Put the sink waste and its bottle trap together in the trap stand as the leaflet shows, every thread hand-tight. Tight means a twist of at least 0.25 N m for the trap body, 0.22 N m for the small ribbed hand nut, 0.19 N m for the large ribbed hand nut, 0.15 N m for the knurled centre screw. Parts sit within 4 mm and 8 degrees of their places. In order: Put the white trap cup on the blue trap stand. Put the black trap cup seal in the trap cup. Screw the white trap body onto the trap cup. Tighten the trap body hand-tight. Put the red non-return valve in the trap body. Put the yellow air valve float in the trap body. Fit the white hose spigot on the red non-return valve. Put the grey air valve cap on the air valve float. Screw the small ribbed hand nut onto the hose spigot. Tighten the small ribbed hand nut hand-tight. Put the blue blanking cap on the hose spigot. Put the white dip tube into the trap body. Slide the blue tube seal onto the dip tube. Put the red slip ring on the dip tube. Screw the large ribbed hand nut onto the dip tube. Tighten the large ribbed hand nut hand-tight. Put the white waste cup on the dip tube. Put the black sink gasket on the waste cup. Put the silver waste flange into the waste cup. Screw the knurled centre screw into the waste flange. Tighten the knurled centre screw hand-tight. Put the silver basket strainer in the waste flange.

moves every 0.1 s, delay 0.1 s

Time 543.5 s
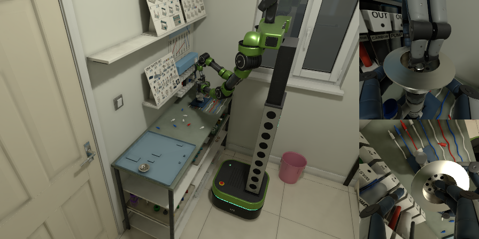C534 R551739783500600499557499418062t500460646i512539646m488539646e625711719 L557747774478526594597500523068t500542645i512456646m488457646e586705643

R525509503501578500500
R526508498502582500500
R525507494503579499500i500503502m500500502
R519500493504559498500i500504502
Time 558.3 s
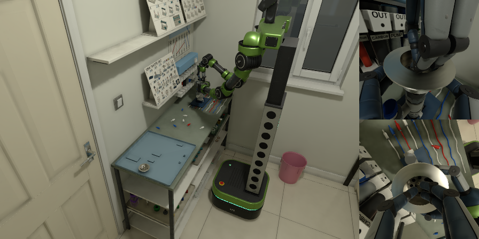C534 R556739776501600500564500423004t500489646i512510646m488509646e632715714 L557747775478526594597500523068t500542645i512456646m488457646e586705643

hold
Rm500501500
Rm500499500
hold
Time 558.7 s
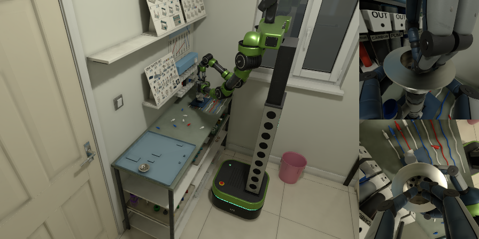C534 R556738776501600500564500423005t500489646i512510646m488512647e632715714 L557747775478526594597500523068t500542645i512456646m488457646e586705643

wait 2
R501501499500499501500
R501502499
R501504499
R501505499
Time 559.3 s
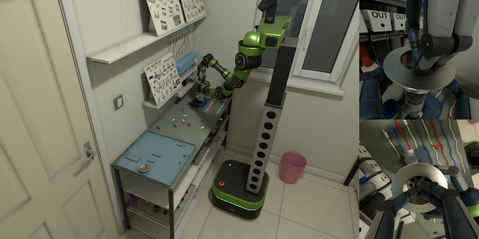C534 R556738776500600500565500424004t500489646i512510646m488510647e632715714 L557747775478526594597500523068t500542645i512456646m488457646e586705643

R501506498m500500499
R501506498
hold
Ri500501501
